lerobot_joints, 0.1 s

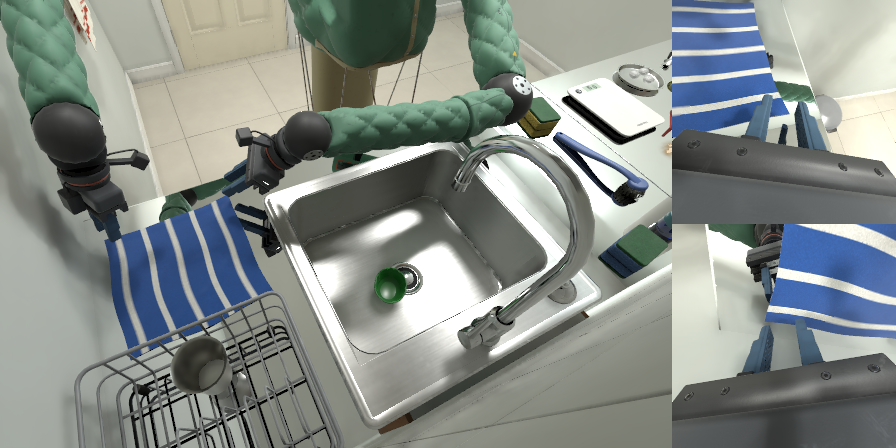R joints 26 113 -47 106 92 -60 67, 503 -852 222, 12 -21 -97, 88 47 0, 29. L joints 73 -17 -83 80 -91 49 -23, 491 -610 227, -30 -73 -62, -93 38 0, 30. Torso joints 633. Camera 1008 -645 806, -48 28 -83, 44 90 4
{"right_j1.pos": 26.1, "right_j2.pos": 113.2, "right_j3.pos": -47.4, "right_j4.pos": 106.1, "right_j5.pos": 91.5, "right_j6.pos": -59.9, "right_j7.pos": 67.3, "right_grip.pos": 26, "left_j1.pos": 72.7, "left_j2.pos": -17.3, "left_j3.pos": -82.9, "left_j4.pos": 80.3, "left_j5.pos": -91.3, "left_j6.pos": 49.1, "left_j7.pos": -22.6, "left_grip.pos": 27, "t1.pos": 633.0}

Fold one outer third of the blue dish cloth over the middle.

{"right_j1.pos": 25.6, "right_j2.pos": 112.2, "right_j3.pos": -48.5, "right_j4.pos": 105.2, "right_j5.pos": 90.7, "right_j6.pos": -58.6, "right_j7.pos": 67.3, "right_grip.pos": 26, "left_j1.pos": 71.7, "left_j2.pos": -18.8, "left_j3.pos": -83.8, "left_j4.pos": 77.8, "left_j5.pos": -91.7, "left_j6.pos": 48.2, "left_j7.pos": -23.5, "left_grip.pos": 27, "t1.pos": 633.0}
